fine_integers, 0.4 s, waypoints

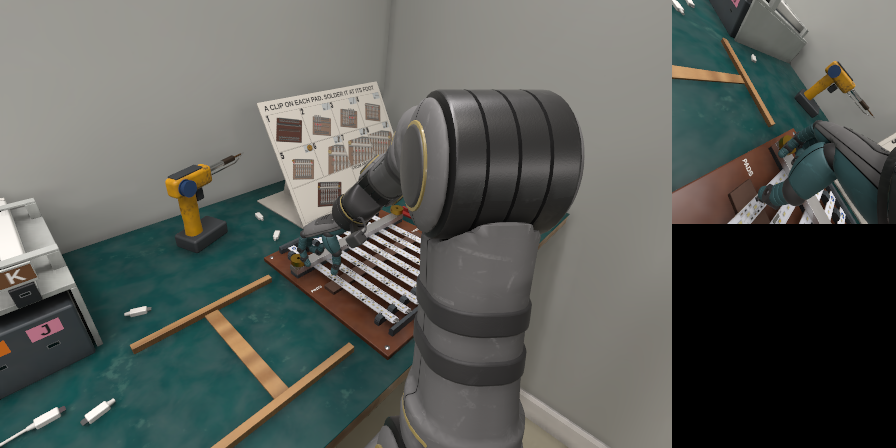R 420 -175 39, 0 0 -100, 94 34 0, 28, tips 13 8 105, 14 62 105, 5 36 62. Base. Camera 21 172 450, 61 -60 -52, -69 -72 2
42036,-17545,3920,18014,25706,25,2848,1252,796,10459,1415,6168,10530,504,3641,6228,0,0,0

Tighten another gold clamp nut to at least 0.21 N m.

42875,-15588,3925,17977,25747,-8,3379,1300,788,10453,1439,7290,10579,502,3642,6240,11,2,0
